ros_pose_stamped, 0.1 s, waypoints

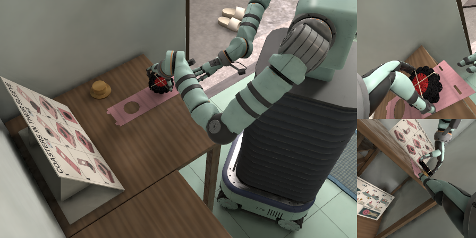R 371 50 771, 29 22 -93, 74 56 37, 25, tips 47 87 63, 22 121 81, 4 129 86. L 493 173 850, 0 0 -100, -92 40 0, 81, tips 13 12 102, 18 -91 104, 3 -89 105. Base. Camera 63 1024 1906, 23 -55 -80, -93 -37 -2
right_pose: {position: {x: 0.3706, y: 0.0502, z: 0.7709}, orientation: {x: 0.436, y: 0.880, z: 0.168, w: 0.084}}
right_gripper: {position: 0.0254}
right_thumb: {thumb_x: 0.0469, thumb_y: 0.0868, thumb_z: 0.0629}
right_index: {index_x: 0.0224, index_y: 0.1211, index_z: 0.0811}
right_middle: {middle_x: 0.0038, middle_y: 0.1285, middle_z: 0.0861}
left_pose: {position: {x: 0.4927, y: 0.1732, z: 0.8498}, orientation: {x: 0.550, y: -0.835, z: -0.002, w: 0.001}}
left_gripper: {position: 0.0806}
left_thumb: {thumb_x: 0.0131, thumb_y: 0.0120, thumb_z: 0.1018}
left_index: {index_x: 0.0178, index_y: -0.0907, index_z: 0.1035}
left_middle: {middle_x: 0.0033, middle_y: -0.0886, middle_z: 0.1045}
base: {forward: 0.0000, left: 0.0000, turn_left: 0.000}

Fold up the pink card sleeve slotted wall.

right_pose: {position: {x: 0.3704, y: 0.0500, z: 0.7676}, orientation: {x: 0.435, y: 0.879, z: 0.173, w: 0.087}}
right_gripper: {position: 0.0252}
right_thumb: {thumb_x: 0.0470, thumb_y: 0.0868, thumb_z: 0.0629}
right_index: {index_x: 0.0225, index_y: 0.1223, index_z: 0.0801}
right_middle: {middle_x: 0.0038, middle_y: 0.1284, middle_z: 0.0862}
left_pose: {position: {x: 0.4925, y: 0.1729, z: 0.8482}, orientation: {x: 0.550, y: -0.835, z: -0.002, w: 0.001}}
left_gripper: {position: 0.0744}
left_thumb: {thumb_x: 0.0121, thumb_y: 0.0064, thumb_z: 0.1029}
left_index: {index_x: 0.0176, index_y: -0.0821, index_z: 0.1066}
left_middle: {middle_x: 0.0042, middle_y: -0.0855, middle_z: 0.1055}
